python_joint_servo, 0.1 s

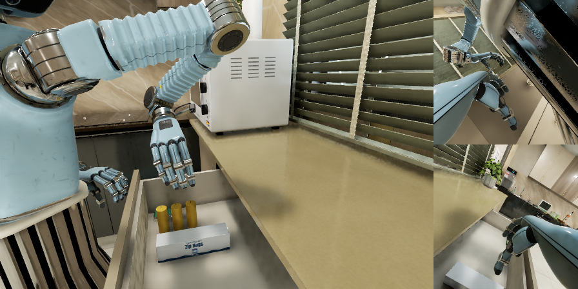R joints 100 67 -116 138 -74 100 44, 232 -308 243, 7 -17 -98, -72 -69 7, 81, tips 16 40 127, 25 138 127, 6 138 127, -12 139 123, -28 141 106. L joints -11 49 -40 126 103 -35 -87, 188 -18 107, 4 -46 -88, -7 88 -47, 81, tips 16 -40 127, 25 -138 127, 6 -138 127, -11 -139 122, -28 -141 106. Torso joints 381. Camera -155 -642 482, 81 50 -31, 51 -86 -4
right.servo_j([1.752, 1.172, -2.017, 2.403, -1.297, 1.747, 0.768])
right.gripper.move(0.081)
right.move_thumb(0.016, 0.040, 0.127)
right.move_index(0.025, 0.138, 0.127)
right.move_middle(0.006, 0.138, 0.127)
right.move_ring(-0.012, 0.139, 0.123)
right.move_little(-0.028, 0.141, 0.106)
left.servo_j([-0.186, 0.848, -0.694, 2.201, 1.791, -0.614, -1.520])
left.gripper.move(0.081)
left.move_thumb(0.016, -0.040, 0.127)
left.move_index(0.025, -0.138, 0.127)
left.move_middle(0.006, -0.138, 0.127)
left.move_ring(-0.011, -0.139, 0.122)
left.move_little(-0.028, -0.141, 0.106)
torso.move(0.381)

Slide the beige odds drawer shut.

right.servo_j([1.751, 1.174, -2.018, 2.400, -1.299, 1.748, 0.762])
right.move_ring(-0.011, 0.139, 0.123)
right.move_little(-0.028, 0.140, 0.107)
left.servo_j([-0.084, 0.794, -0.741, 2.169, 1.711, -0.595, -1.403])
left.gripper.move(0.080)
left.move_middle(0.006, -0.137, 0.127)
